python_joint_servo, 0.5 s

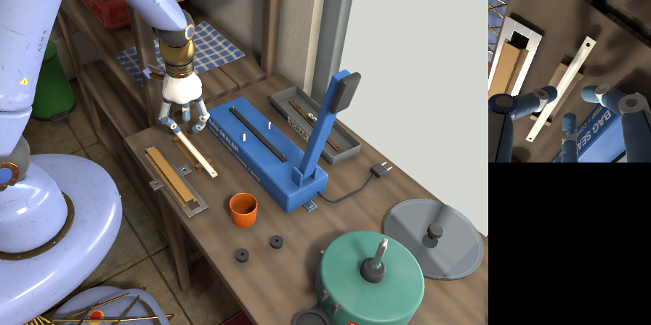R joints -6 28 12 117 -9 36 25, 446 117 866, -1 1 -100, 100 -1 -1, 33, tips 0 -25 146, 21 12 146, -21 13 147. Torso joints 519. Base. Camera 112 -604 1562, 39 56 -73, 82 -57 0
arm.servo_j([-0.106, 0.490, 0.217, 2.046, -0.156, 0.626, 0.430])
arm.gripper.move(0.033)
arm.move_thumb(0.000, -0.025, 0.146)
arm.move_index(0.021, 0.012, 0.146)
arm.move_middle(-0.021, 0.013, 0.147)
torso.move(0.519)
base.move(0.000, 0.000, 0.000)

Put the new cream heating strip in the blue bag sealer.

arm.servo_j([-0.064, 0.507, 0.204, 2.084, -0.164, 0.570, 0.388])
arm.move_index(0.020, 0.012, 0.146)
